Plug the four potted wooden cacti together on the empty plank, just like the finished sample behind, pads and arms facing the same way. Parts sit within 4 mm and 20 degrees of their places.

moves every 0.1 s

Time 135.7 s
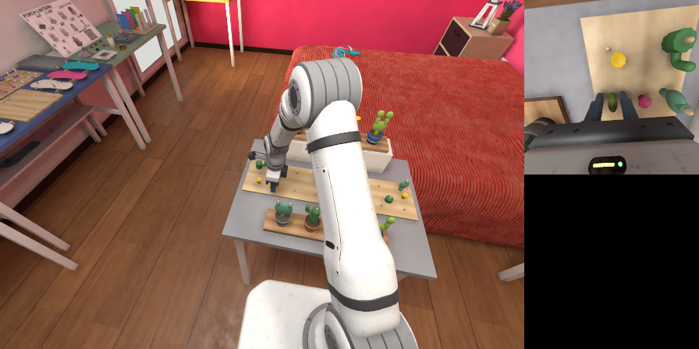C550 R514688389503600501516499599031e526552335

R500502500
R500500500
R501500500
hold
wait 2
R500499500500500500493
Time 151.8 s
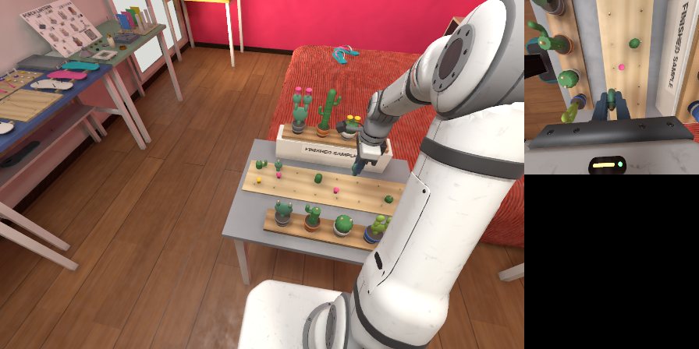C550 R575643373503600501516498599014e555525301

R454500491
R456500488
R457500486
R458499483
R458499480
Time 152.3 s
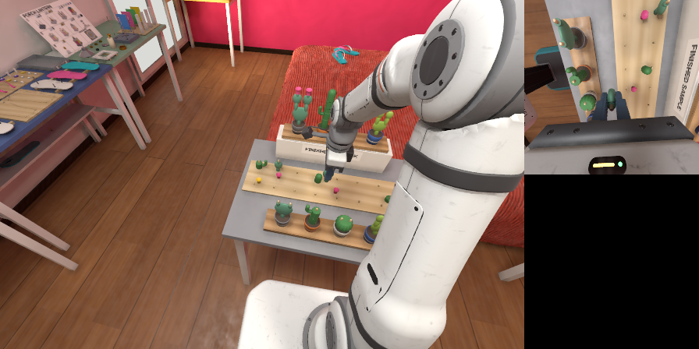C550 R551643366503600501516498599014e546522294

R459498476
R460496474
R462494474
R465494476
R471498481
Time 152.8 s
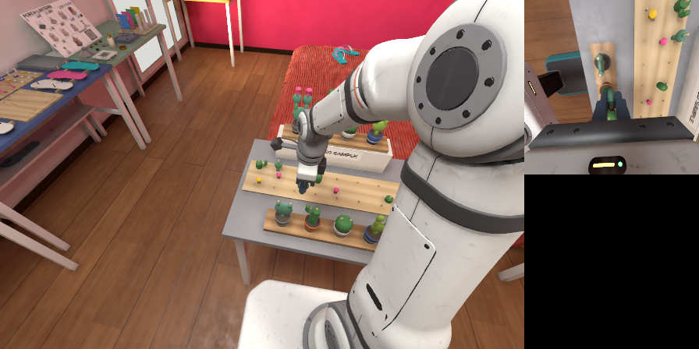C550 R530641353503600501516498599014e540518283

R479503487
R488506493
R495505498
R499504500
hold
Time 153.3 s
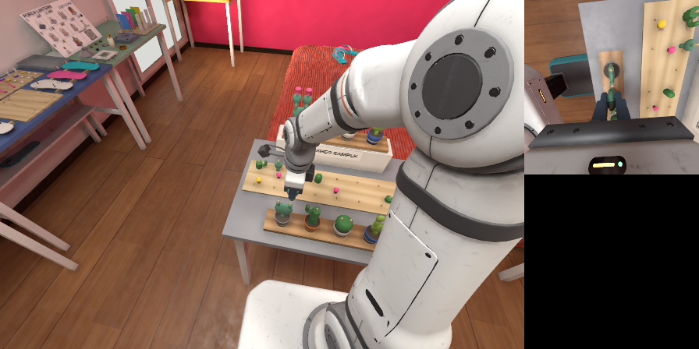C550 R524643349503600501516499599014e539518283

R500501500
hold
hold
R500500500
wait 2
R499503501
R499506501
R499509501
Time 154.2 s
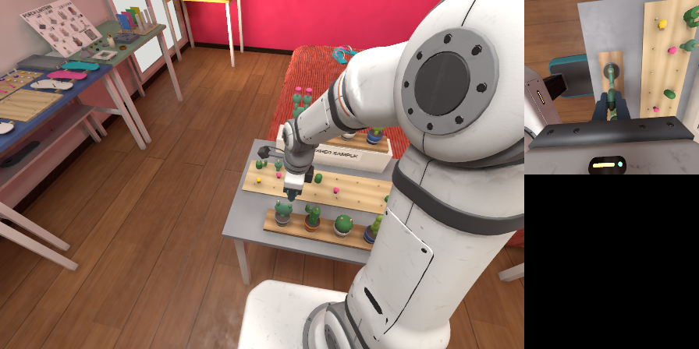C550 R524644349503600501516499599014e538519284

R500510500
R501509500
R501507500
R500505501
R500503501
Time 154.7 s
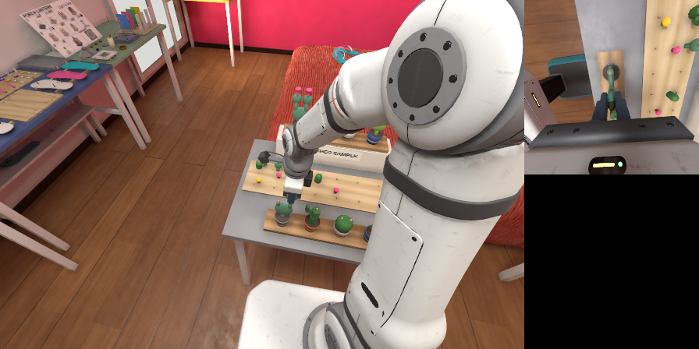C550 R524649349503600501516499599014e537520288

R499502500
R499502500
hold
R500501500
hold
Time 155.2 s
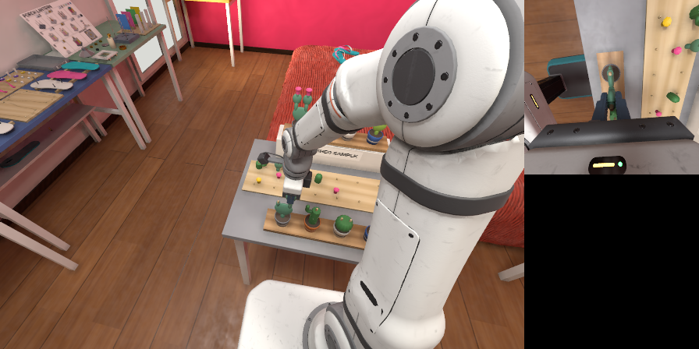C550 R524650349503600501516499599014e537520289

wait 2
R500501500
R500503499
R500503499
R500502500
R500502500
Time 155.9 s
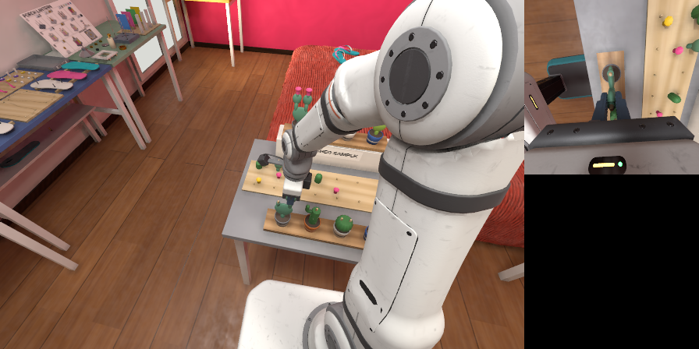C550 R524651349503600501516499599014e537520290

hold
hold
R501500500
hold
R500500500
R500500500500500500517
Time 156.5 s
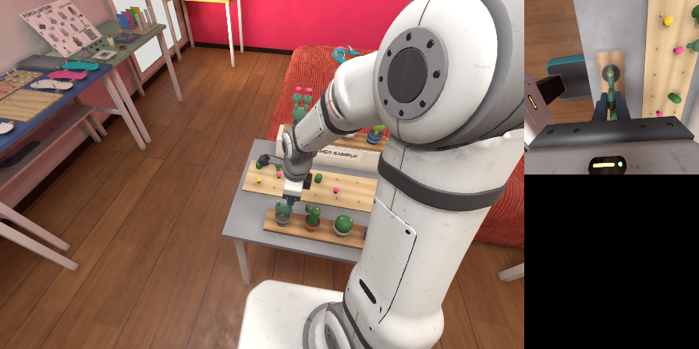C550 R524651349503600501516499599014e537520290

hold
R500500500
hold
hold
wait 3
R500497500
